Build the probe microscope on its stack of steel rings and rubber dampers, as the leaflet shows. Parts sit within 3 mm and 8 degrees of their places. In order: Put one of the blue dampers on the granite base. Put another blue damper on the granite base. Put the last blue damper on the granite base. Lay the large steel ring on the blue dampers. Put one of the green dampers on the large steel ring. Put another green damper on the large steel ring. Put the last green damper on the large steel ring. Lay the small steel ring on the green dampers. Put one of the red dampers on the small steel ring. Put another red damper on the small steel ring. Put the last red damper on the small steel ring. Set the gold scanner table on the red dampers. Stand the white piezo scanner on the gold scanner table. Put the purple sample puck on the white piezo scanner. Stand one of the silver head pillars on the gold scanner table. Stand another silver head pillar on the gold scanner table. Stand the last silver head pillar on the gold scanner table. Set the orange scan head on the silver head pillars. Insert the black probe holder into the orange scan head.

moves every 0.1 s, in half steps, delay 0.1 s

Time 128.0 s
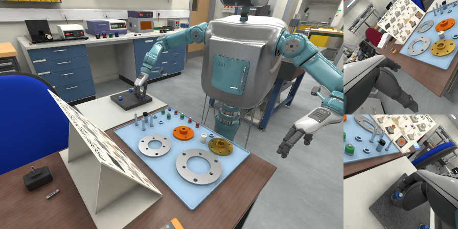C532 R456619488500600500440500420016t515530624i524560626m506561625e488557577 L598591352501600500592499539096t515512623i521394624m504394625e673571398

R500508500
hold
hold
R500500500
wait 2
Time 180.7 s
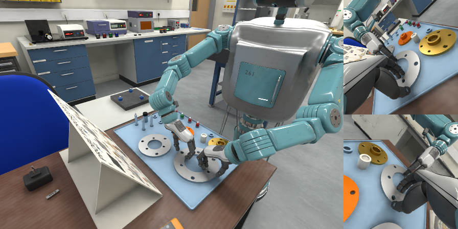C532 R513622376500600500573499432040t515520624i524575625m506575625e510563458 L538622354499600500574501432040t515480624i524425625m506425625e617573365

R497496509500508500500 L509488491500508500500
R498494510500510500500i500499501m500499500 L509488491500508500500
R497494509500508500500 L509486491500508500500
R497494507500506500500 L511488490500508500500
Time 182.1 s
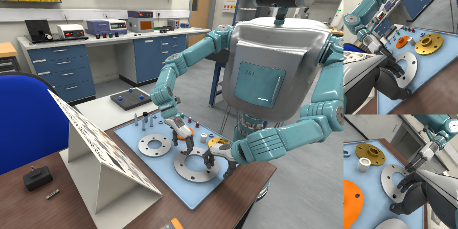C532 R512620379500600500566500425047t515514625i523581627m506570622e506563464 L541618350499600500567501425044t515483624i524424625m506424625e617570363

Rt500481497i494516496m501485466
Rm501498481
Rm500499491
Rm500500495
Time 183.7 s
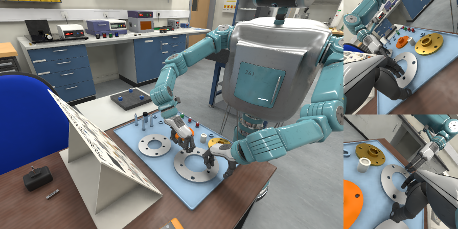C532 R512620379500600500566500425030t516517610i516579614m506544573e506563464 L541618351499600500567501425044t515483624i524424625m506424625e617570363

Rt500499499i500500497m500500501
Rt500502499i500499499m500500501
Rt500505498i500497499m500500498
Rt500499500i500501500m500500501
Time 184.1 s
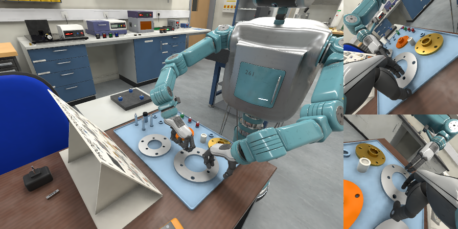C532 R512620379500600500566500425027t516518608i516576610m506544574e506563464 L541618351499600500567501425044t515483624i524424625m506424625e617570363

Rt500496500i500503498
Rt500494500i500505498
hold
hold
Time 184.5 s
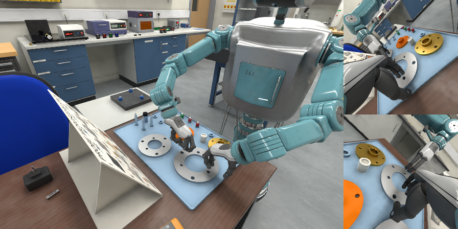C532 R512620379500600500566500425029t516517607i516577608m506544574e506563464 L541618351499600500567501425044t515483624i524424625m506424625e617570363

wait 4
R504502497
R507506495
R511510492
R511514492
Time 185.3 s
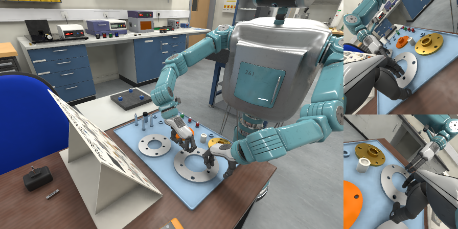C532 R513620378500600500567500425030t516516607i516578608m506544574e507563464 L541618351499600500567501425044t515483624i524424625m506424625e617570363

R509516493
R505516495
R503514495
R502512498
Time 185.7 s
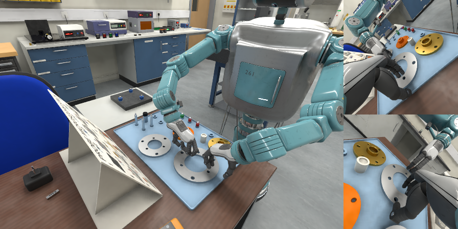C532 R515623377500600500567500425030t516516607i516578608m506544574e508565462 L541618351499600500567501425044t515483624i524424625m506424625e617570363

R500508500
hold
hold
hold
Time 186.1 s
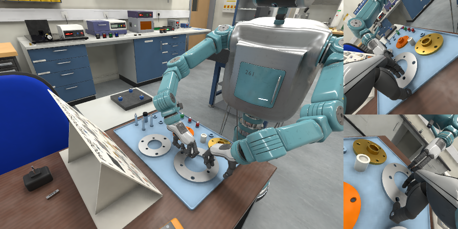C532 R515625377500600500567500425030t516516607i516578608m506544574e509566462 L541618351499600500567501425044t515483624i524424625m506424625e617570363

R500502500
R498504500
R498506500
R500508500
R500508500
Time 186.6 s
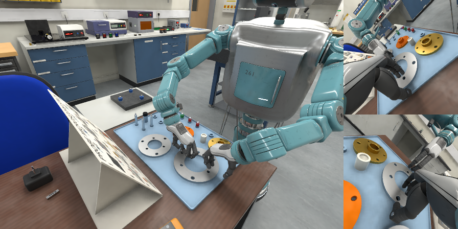C532 R514626377500600500566500425030t516516607i516578608m506544574e509566462 L541618351499600500567501425044t515483624i524424625m506424625e617570363

R500508500
R500506500
R500506500
R500506500
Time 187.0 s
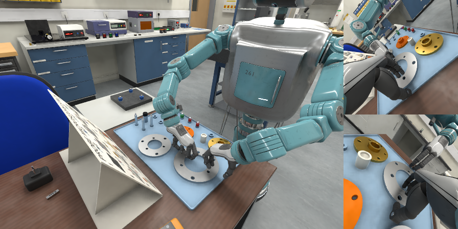C532 R514628377500600500567500425030t516516607i516578608m506544574e510567461 L541618351499600500567501425044t515483624i524424625m506424625e617570363

R500506500
R500506500
R500508500
R500508500
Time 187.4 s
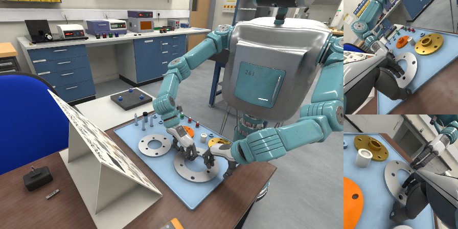C532 R514629377500600500566500425030t516516607i516578608m506544574e510567461 L541618351499600500567501425044t515483624i524424625m506424625e617570363

R500508500
R500500500
hold
hold
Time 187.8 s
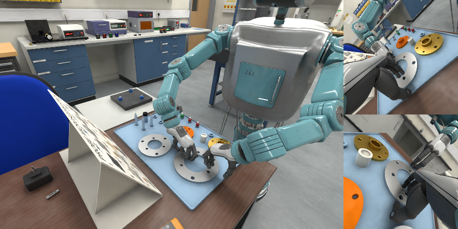C532 R514629377500600500567500425030t516516607i516578608m506544574e510567461 L541618351499600500567501425044t515483624i524424625m506424625e617570363

hold
hold
hold
R500502500
R500504500
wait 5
Rt500505500i500495500
hold
hold
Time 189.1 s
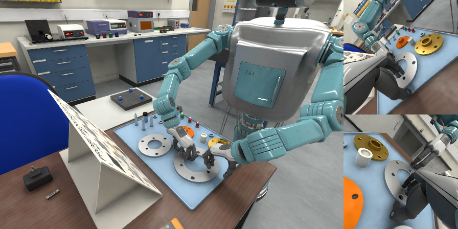C532 R514629377500600499566500425027t516518607i516576608m506544574e510567461 L541618351499600500567501425044t515483624i524424625m506424625e617570363

Rt501504499i501495500
Rt501498500i501495500
Rt500500499i500498499
Rt501506499i501493498m500500497
Rt501514497i502489496
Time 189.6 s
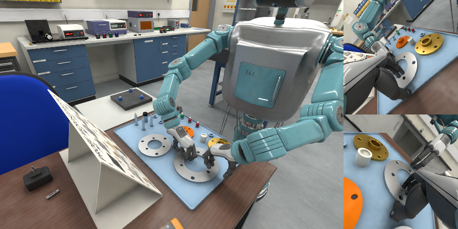C532 R515629377500600499567500425024t516519606i517572607m506544574e511568461 L541618350499600500567501425044t515483624i524424625m506424625e617570363

Rt501515496i502487495m500500497
Ri502485495m500500497
Rt501516495m500500497
Rm500500497
Rm500500497
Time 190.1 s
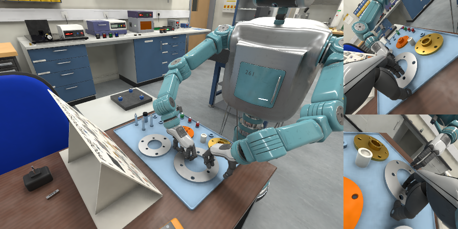C532 R514629377500600500567500425022t516521607i517572607m506544570e511568461 L541618351499600500567501425044t515483624i524424625m506424625e617570363

hold
Rm500500497
hold
Rm500500497
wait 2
Ri503484494m500501499
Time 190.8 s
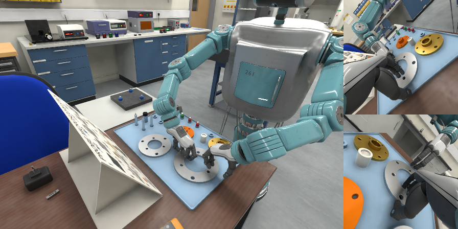C532 R514629377500600499567500425022t516521607i517572607m506544564e511568461 L541618351499600500567501425044t515483624i524424625m506424625e617570363

R498500500500500498500
hold
R500498500
R500496502498500500500
R500494502
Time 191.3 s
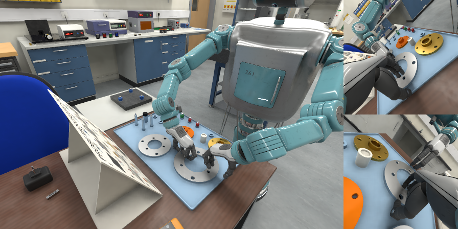C532 R514629377501600499566499425022t516521607i517572608m506545563e511568461 L541618350499600500567501425044t515483624i524424625m506424625e617570363

R500492500
hold
R500492498498500498500
hold
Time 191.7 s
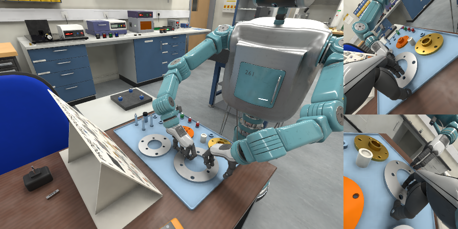C532 R514629377501600499566499425022t516521607i517572608m506545563e510568461 L541618350499600500567501425044t515483624i524424625m506424625e617570363

hold
R502494500500500500500
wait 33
R500494502
R499494504
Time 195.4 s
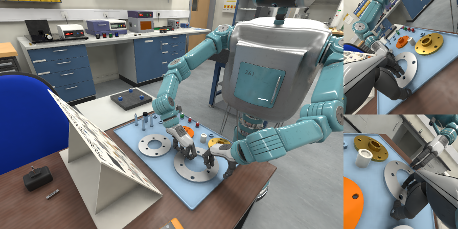C532 R514629377501600498566498425022t516521607i517572608m506545563e510568462 L541618350499600500567501425044t515483624i524424625m506424625e617570363

R499494506
R497496509
R497496509
R498496510
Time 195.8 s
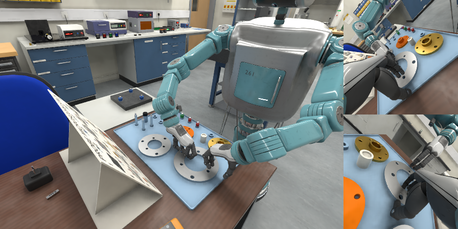C532 R514629378501600498566498425022t517521607i517572609m506545563e510568463 L541618350499600500567501425044t515483624i524424625m506424625e617570363

R498494510
R497494509
R497494509
R497494509
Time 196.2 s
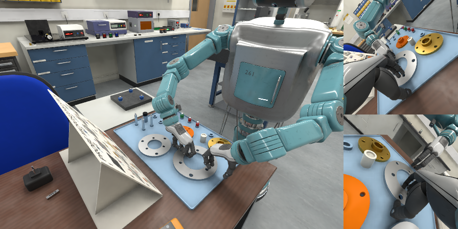C532 R514629380501600498566498425022t517521607i517572609m506545563e509568465 L541618350499600500567501425044t515483624i524424625m506424625e617570363

R495494509
R497494509
R499496506
R501496506
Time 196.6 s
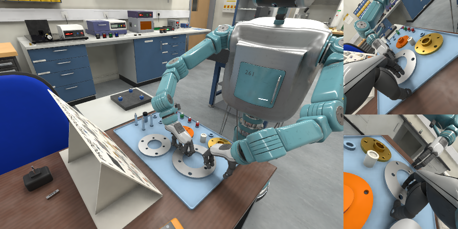C532 R513629382501600499566498425022t517521607i517572609m506545563e508568467 L541618350499600500567501425044t515483624i524424625m506424625e617570363

R499492504
hold
R500492500
hold
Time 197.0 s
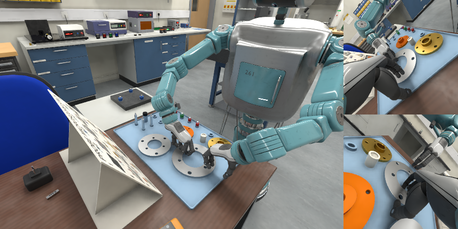C532 R513628382501600499566498425022t517521607i517572609m506545563e507568467 L541618350499600500567501425044t515483624i524424625m506424625e617570363

hold
hold
Rt501515495i503484491
hold
R502492500
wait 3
Li500498500m500501500
Lt500506501i499491501m499509497
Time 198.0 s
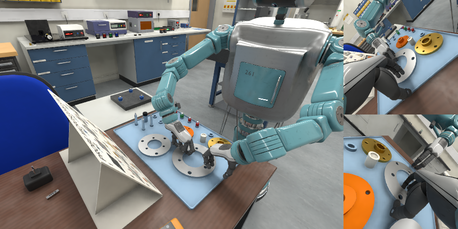C532 R513628382501600499566498425022t517521607i518572608m506545563e507568467 L541618350499600500567501425044t515483624i524424625m506424625e617570363

Lt500517501i496482501m499525479
Lt500525499i493476499m500531459
Li494479497m500523459
Lt500515497i495488497m501509470
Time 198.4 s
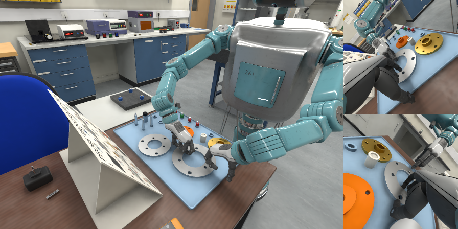C532 R513628382501600499566498425022t517521607i518572608m506545563e507568467 L541618350499600500567501425059t515502625i519403626m505453596e617570363

Lm501502489
Lt500504499m500500494
hold
Lt500496501i500503501
Lt500487502i500512502m500500499
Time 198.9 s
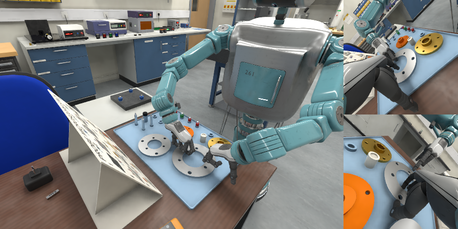C532 R513628382501600499566498425022t517521608i518571608m506545563e507568467 L541618350499600500567501425071t515512623i515395624m506457575e617570363

Lt500484500i500517497
Lt500486496i500514495
Lt500489491i500511489
Lt501488484i500509487
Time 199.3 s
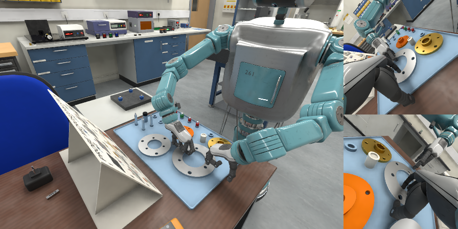C532 R513628382501600498566498425022t517521608i518571608m506545563e507568467 L541618350499600500567501425047t515497623i515412622m506457575e617570363

Lt501492488i500504493
Lt500495492i500504493
Lt499498498i500502500m500500499
Lt499500499i500500499m501500500
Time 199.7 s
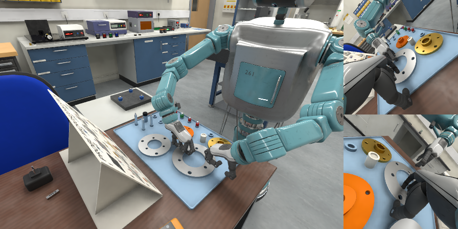C532 R513628382501600499566498425022t517521608i518571608m506545563e507568467 L541618350499600500567501425032t516485609i516420611m506457575e617570363

Lt500498500i500501500
Lt500494499i501505498m500500498
Lt500500499i500500499m499500500
Lt500498499i500501500m500500499
Lt500503500i500497499
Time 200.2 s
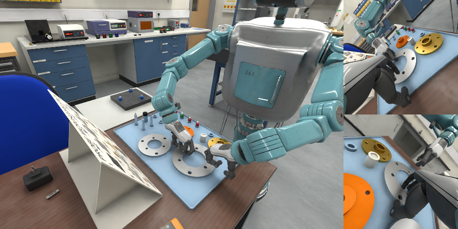C532 R513628382501600499566498425022t517521608i518571608m506545563e507568467 L541618350499600500567501425027t516482608i516423609m506457573e617570363

Lt500502499i500499498m500500501
hold
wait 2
L495500507
L490500512
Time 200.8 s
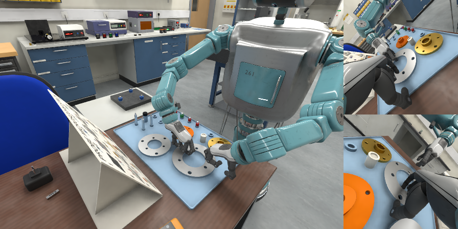C532 R513628382501600499566498425022t517521608i518571608m506545563e507568467 L541618351499600500567501425029t516484607i516422607m506457574e617570363

L484504517
L483506521
L483512521
L485516520
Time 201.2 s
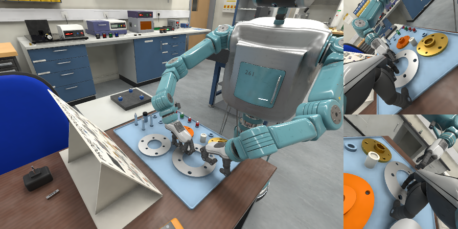C532 R513628382501600499566498425022t517521608i518571608m506545563e507568467 L538619354499600500567501425029t516484607i516422607m506457574e615570364

L484520517
L488520514
L491520509
L495518505
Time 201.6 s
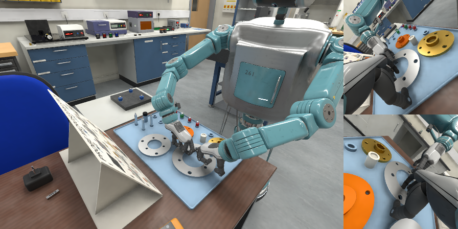C532 R513628382501600499566498425022t517521608i518571608m506545563e507568467 L535623357499600501567501425029t516484607i516422607m506457574e612570367

L498510502
hold
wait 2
L502502500
L502504500
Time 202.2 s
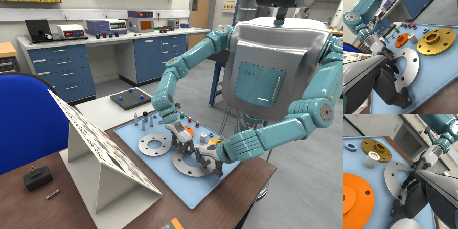C532 R513628382501600499566498425022t517521608i518571608m506545563e507568467 L534625358499600500567501425029t516484607i516422607m506457574e611571368

L500506500
L500508502
L500506500
L500506500
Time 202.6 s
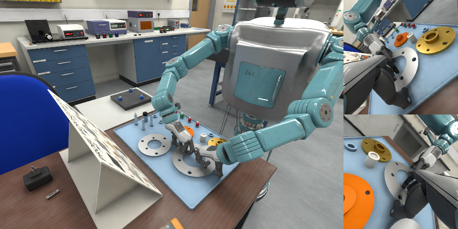C532 R513628382501600498566498425022t517521608i518571608m506545563e507568467 L534626358499600501567501425029t516484607i516422607m506457574e611571369

L498506500
L500506500
L502506500
L502506500
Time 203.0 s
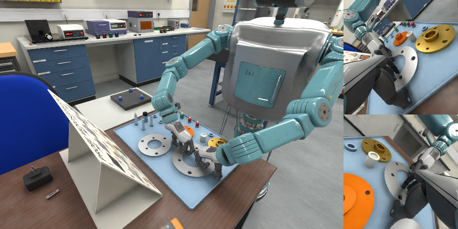C532 R513628382501600499566498425022t517521608i518571608m506545563e507568467 L534628358499600501567501425029t516484607i516422607m506457574e610570369

L502508500
L500506500
L500506500
L500506502
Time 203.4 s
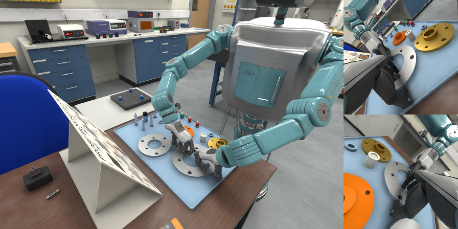C532 R513628382501600499566498425022t517521608i518571608m506545563e507568467 L534629358499600501567501425029t516484607i516422607m506457574e610570369

L500500500t500501500
hold
hold
hold
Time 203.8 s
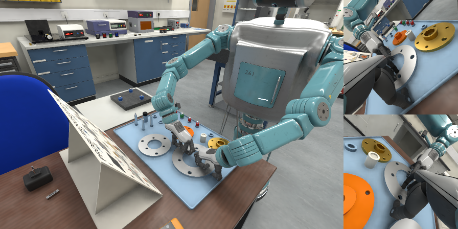C532 R513628382501600498566498425022t517521608i518571608m506545563e507568467 L534629358499600500567501425030t516484607i516422607m506457574e610570369

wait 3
L502502502
hold
hold
L500502500
hold
hold
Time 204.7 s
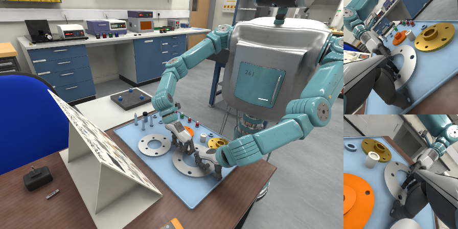C532 R513628382501600498566498425022t517521608i518571608m506545563e507568467 L534629358499600500567501425030t515484607i516422607m506457574e610570369

hold
Lt501495499i501505500
Rt500516494i502485493
L500504502
Lt501496500i500499500
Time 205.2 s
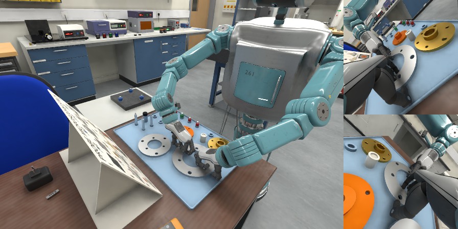C532 R513628382501600498566498425022t517521608i518571608m506545563e507568467 L534629358499600500567501425024t516481606i517425607m506457574e609570369

L502502500t500497500
Lt499500500i500502500
Lt500495499i501509498m500500497
Lt501490497i502515495
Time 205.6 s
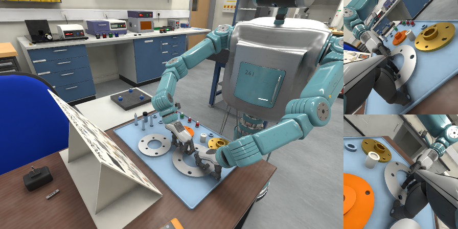C532 R513628382501600498566498425022t517521608i518571608m506545563e507568467 L534630358499600501567501425023t516479606i516425607m506457574e609570370

Lt501487497i502515495m500500497
Lt501487497i502515495m500500497
Lt502486496m500500497
Lm500500497
Lm500500497
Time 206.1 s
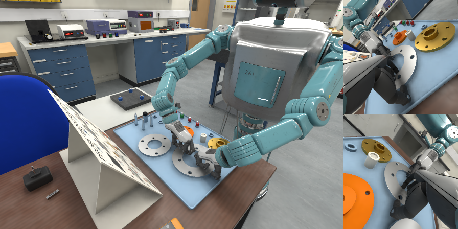C532 R513628382501600498566498425022t517521608i518572608m506545563e507568467 L534630358499600500567501425021t516478606i517427607m506457570e609570370

hold
Lm500500497
hold
Lm501500497
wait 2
Lm500499499
hold
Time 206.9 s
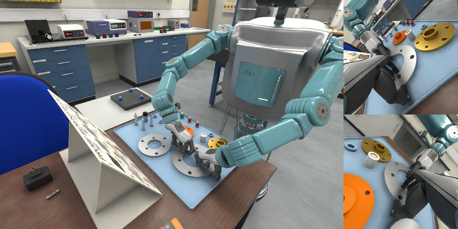C532 R513628382501600498566498425022t517521608i518572608m506545563e507568467 L534630358499600500566501425021t516478606i517427607m507456563e609570370

hold
L502500500
L502498500
L502496500
L502494500
L500490500
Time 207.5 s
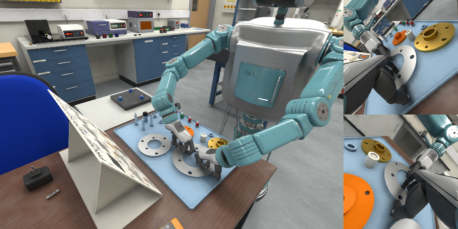C532 R513628382502600498566498425022t517521608i518572608m506545563e507568467 L534629358500600501566501425021t517478606i517427607m507456563e610571369

R500492500500500502500 L500488498
R498492500502500502500 L500486498
L498486500
R500496502 L500488500
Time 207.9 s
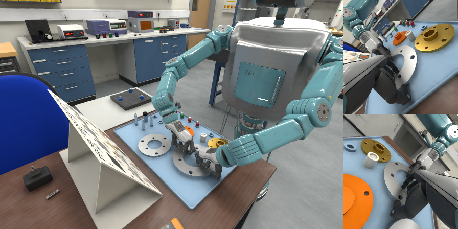C532 R513627382501600499566499425022t516521608i518572608m506545563e507568467 L534629358500600500567501425021t517478607i516427608m507456563e610571369

R500494502
hold
hold
hold
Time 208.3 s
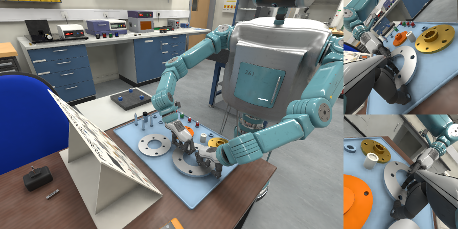C532 R513627382501600499566499425022t516521608i518572608m506545563e507568467 L534628358500600500566500425021t517478607i516427608m507456563e610571369

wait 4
R500492502 L500488500
R502486502 L500482498
R502480502 L500478498
R503480504 L500472498
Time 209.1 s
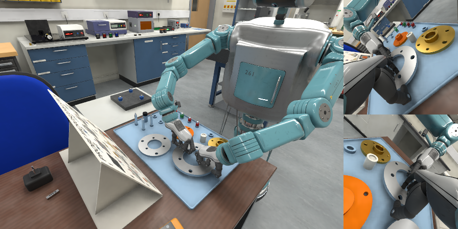C532 R513626382501600499566499425022t516521608i518572608m506545563e507567467 L534627358500600500566500425021t517478607i516427608m507456563e610571369

R503478504 L502470500
R503476504 L502470502i503516493m500499499
R501474504 L502472502
R501474504 L502472502
